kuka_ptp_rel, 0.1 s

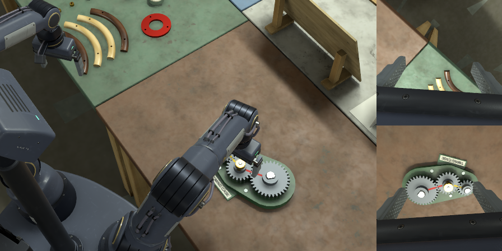R joints -15 8 -21 109 -19 62 8, 386 -286 221, 0 0 -100, 7 100 0, 109. L joints -16 6 -22 105 -19 69 17, 383 300 250, 0 0 -100, -26 97 0, 108. Torso joints 538. Camera -258 -590 1569, 43 30 -85, 53 -85 -4

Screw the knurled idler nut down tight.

R: PTP_REL {A1 0.02, A2 -0.75, A3 -0.02, A4 0.22, A5 -0.20, A6 0.48, A7 -0.13}
L: PTP_REL {A1 0.01, A2 0.08, A3 0.00, A4 -0.06, A5 0.03, A6 0.00, A7 -0.02}
